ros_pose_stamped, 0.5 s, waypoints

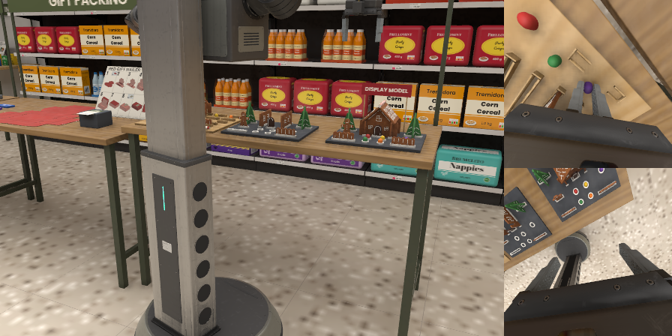R 422 -341 1248, 0 0 -100, 0 -100 0, 110. L 398 661 878, 0 0 -100, 71 71 0, 16. Base. Camera -990 -1055 1285, 73 61 -31, 65 -76 0
right_pose: {position: {x: 0.4223, y: -0.3413, z: 1.2477}, orientation: {x: 1.000, y: 0.000, z: 0.000, w: 0.000}}
right_gripper: {position: 0.1100}
left_pose: {position: {x: 0.3979, y: 0.6615, z: 0.8779}, orientation: {x: -0.381, y: -0.924, z: 0.001, w: 0.002}}
left_gripper: {position: 0.0164}
base: {forward: 0.0000, left: 0.0000, turn_left: 0.000}

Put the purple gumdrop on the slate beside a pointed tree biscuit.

right_pose: {position: {x: 0.4224, y: -0.3415, z: 1.2477}, orientation: {x: 1.000, y: 0.000, z: 0.000, w: 0.000}}
left_pose: {position: {x: 0.3980, y: 0.6601, z: 0.9159}, orientation: {x: -0.390, y: -0.921, z: 0.002, w: -0.002}}
left_gripper: {position: 0.0106}
